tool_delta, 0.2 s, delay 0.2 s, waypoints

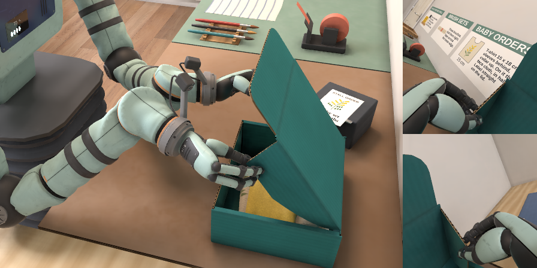R 79 471 496, 95 30 5, 6 -1 -100, 1, tips 13 34 105, 19 49 106, 4 46 105. L 138 471 695, 80 5 -60, -60 0 -80, 2, tips 14 -32 104, 18 -47 106, 3 -46 106. Base. Camera 642, 0 63 78, 100 0 0

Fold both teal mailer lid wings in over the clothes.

R493499501501496500499t502508497i499492498m500496499 L493502500499499500498t500493498i499505498m500506498 B500501500
